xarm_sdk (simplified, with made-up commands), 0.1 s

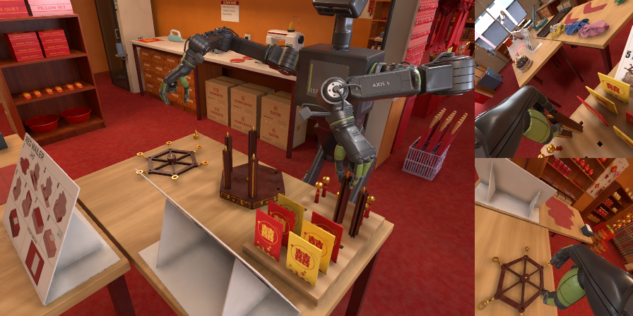R 523 -399 243, 1 1 -100, 86 -51 0, 52, tips 15 13 124, 24 81 126, 6 80 125, -10 40 66, -21 39 59. L 537 309 203, 0 1 -100, -28 -96 -1, 5, tips 15 -31 124, 16 -59 126, 6 -44 67, -10 -40 59, -21 -40 53. Base. Camera 1169 531 626, -63 -59 -50, -68 73 0
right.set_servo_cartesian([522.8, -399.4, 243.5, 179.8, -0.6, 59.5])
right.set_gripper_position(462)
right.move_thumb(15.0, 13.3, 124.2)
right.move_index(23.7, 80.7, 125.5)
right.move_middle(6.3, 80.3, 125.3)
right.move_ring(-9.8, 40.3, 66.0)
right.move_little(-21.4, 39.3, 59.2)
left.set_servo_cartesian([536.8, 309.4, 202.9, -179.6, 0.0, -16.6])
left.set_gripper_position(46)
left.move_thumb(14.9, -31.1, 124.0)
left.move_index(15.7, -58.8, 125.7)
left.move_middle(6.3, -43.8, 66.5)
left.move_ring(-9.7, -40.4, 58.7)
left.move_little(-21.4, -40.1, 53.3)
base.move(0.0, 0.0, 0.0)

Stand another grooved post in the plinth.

right.set_servo_cartesian([522.5, -399.2, 243.9, 179.8, -0.6, 59.5])
right.move_thumb(15.2, 13.3, 124.2)
right.move_middle(6.1, 80.7, 125.2)
right.move_ring(-9.9, 40.3, 66.0)
right.move_little(-21.1, 39.1, 59.3)
left.set_servo_cartesian([527.4, 281.6, 203.0, -180.2, -0.4, -32.6])
left.set_gripper_position(0)
left.move_thumb(16.7, -44.9, 120.1)
left.move_index(18.1, -45.3, 121.2)
left.move_middle(6.3, -43.7, 63.5)
left.move_ring(-9.7, -41.1, 57.0)
left.move_little(-21.4, -41.1, 51.3)
base.move(0.0, -0.1, 0.0)
